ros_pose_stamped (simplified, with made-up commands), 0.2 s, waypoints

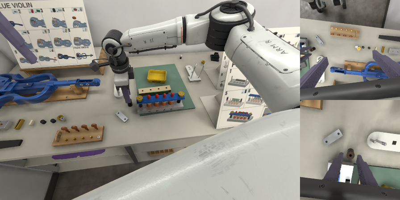R 502 -58 72, -1 0 -100, 97 -24 -1, 39. L 483 219 346, 0 0 -100, 0 100 0, 128. Base. Head -22 53. Camera 139 -28 508, 56 -22 -80, -37 -93 0
right_pose: {position: {x: 0.5015, y: -0.0578, z: 0.0723}, orientation: {x: -0.789, y: -0.615, z: 0.004, w: 0.001}}
right_gripper: {position: 0.0386}
left_pose: {position: {x: 0.4830, y: 0.2191, z: 0.3460}, orientation: {x: 0.000, y: 1.000, z: 0.000, w: 0.000}}
left_gripper: {position: 0.1280}
base: {forward: 0.0000, left: 0.0000, turn_left: 0.000}
head: {pan: -0.382, tilt: 0.925}

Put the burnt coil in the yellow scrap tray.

right_pose: {position: {x: 0.5024, y: -0.0580, z: 0.0623}, orientation: {x: -0.789, y: -0.615, z: 0.001, w: 0.001}}
left_pose: {position: {x: 0.4827, y: 0.2190, z: 0.3461}, orientation: {x: 0.000, y: 1.000, z: 0.000, w: 0.000}}
base: {forward: -0.0001, left: 0.0000, turn_left: 0.000}
